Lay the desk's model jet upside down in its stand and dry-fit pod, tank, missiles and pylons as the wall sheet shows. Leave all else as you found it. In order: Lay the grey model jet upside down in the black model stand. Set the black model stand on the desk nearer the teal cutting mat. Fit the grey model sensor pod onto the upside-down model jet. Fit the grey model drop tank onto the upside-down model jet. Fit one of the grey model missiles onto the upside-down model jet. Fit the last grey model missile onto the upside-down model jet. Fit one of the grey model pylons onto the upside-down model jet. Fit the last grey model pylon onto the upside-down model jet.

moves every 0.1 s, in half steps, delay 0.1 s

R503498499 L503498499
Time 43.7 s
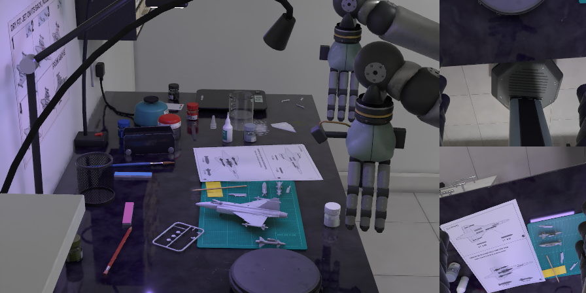C524 R573634610500600500484500401126t500425645i523574647m500574647r477574647e653604579 L564636498500600500516500599126t500576645i523426647m500426647r477426647e642606462

B501497501
B504490503
B509481505
B513471508
B517462510
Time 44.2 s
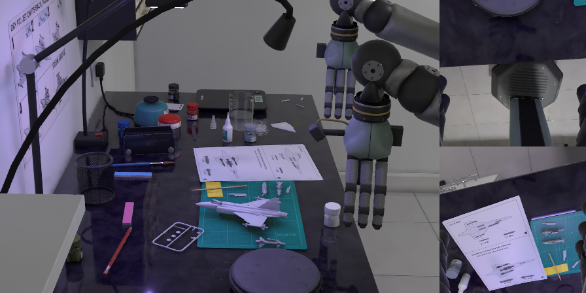C524 R569633615500600500485500401126t500425645i523574647m500574647r477574647e649604587 L562636503500600501515499599126t500576645i523426647m500426647r477426647e640606469

B520455512
B523449514
R503498499 B525444516
B526442516
B527439516
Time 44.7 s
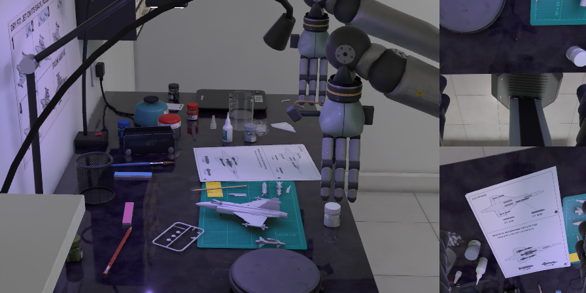C524 R555634639501600500491500400126t500425645i523574647m500574647r477574647e637604615 L554636527500600500509500600126t500576645i523426647m500426647r477426647e634606497

B527439517
B526442516
B526444515
B523448514
L501500496 B520455513
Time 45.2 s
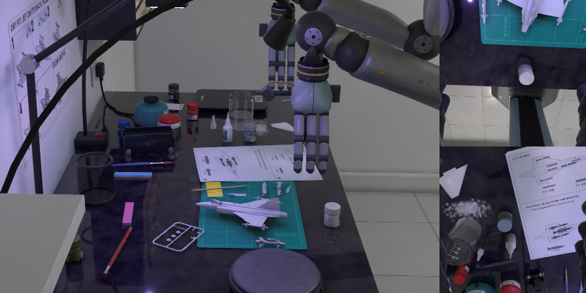C524 R538634665501600500497500400126t500425645i523574647m500574647r477574647e622604645 L544636553500600500503500600126t500576645i523426647m500426647r477426647e626606527

B517462511
B513470508
B509480505
B505490503
hold
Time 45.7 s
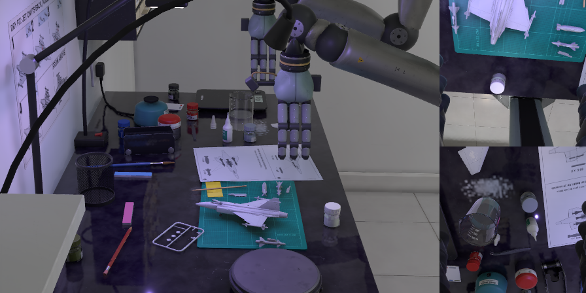C524 R530634677501600500499500400126t500425645i523574647m500574647r477574647e614604658 L539636565500600500500500600126t500576645i523426647m500426647r477426647e622606541

hold
hold
hold
hold
hold
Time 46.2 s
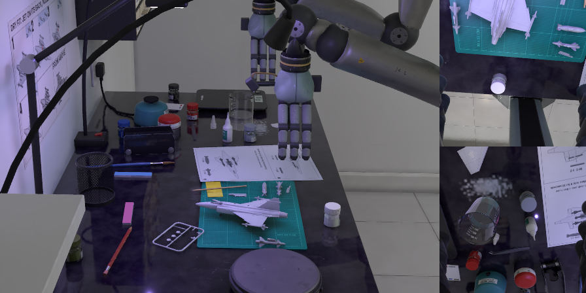C524 R530634676501600500500500400126t500425645i523574647m500574647r477574647e614604658 L539636564500600500500500600126t500576645i523426647m500426647r477426647e622606541

hold
hold
hold
R497498497
R482498490502498505500
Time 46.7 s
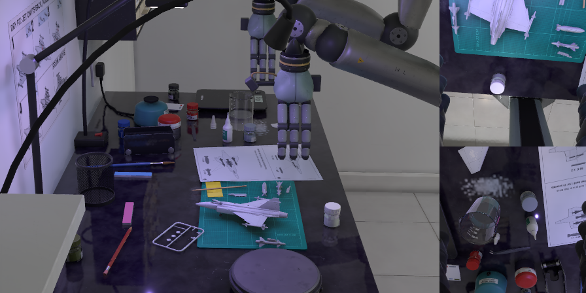C524 R530634676501600500500500400126t500425645i523574647m500574647r477574647e614604658 L539636564500600500500500600126t500576645i523426647m500426647r477426647e622606541

R464496481506496508500
R447492469506496513500
R430488457507494517500
R418486444509492522500
R405484431508490526500
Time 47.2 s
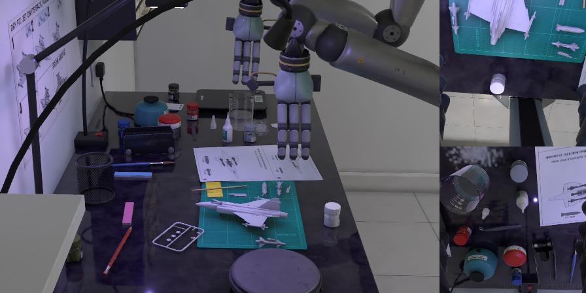C524 R513632666487599506504507400126t500425645i523574647m500574647r477574647e607602661 L539636564500600500500500600126t500576645i523426647m500426647r477426647e622606541

R400482416507488528500
R398482403506486532500
R402484392503482533500
R406486380501480534500e439466504
R419492381498480531500e437460512
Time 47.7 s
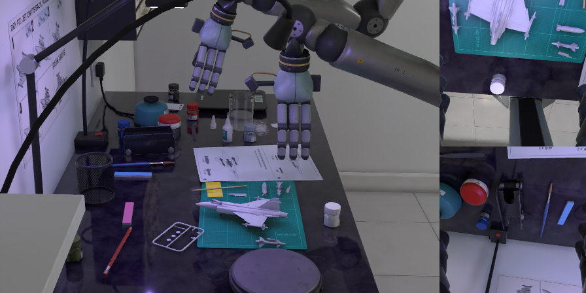C524 R485628639459591508515515402126t500425645i523574647m500574647r477574647e592594662 L539636564500600500500500600126t500576645i523426647m500426647r477426647e622606541

R436502387493480525500e441458511
R449514391490478522500e444454510
R464526409490478516500e447452513
R478538431490480509500e448450516
R487548457489484502500e450448516
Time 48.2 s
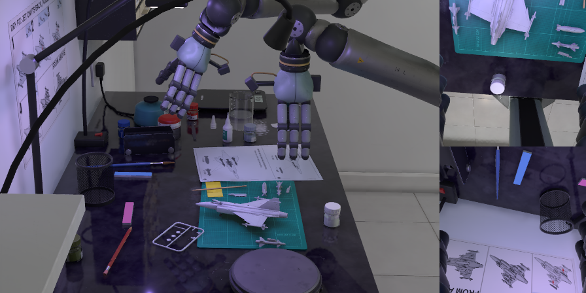C524 R471634612444583494530513406126t500425645i523574647m500574647r477574647e577582666 L539636564500600500500500600126t500576645i523426647m500426647r477426647e622606541

R493552489491490495500e454446516
R498554518493494489500e457446515
R501550545495500485500e461446514
R502542566495506483500e466446513
R501534581497510484500e468448512
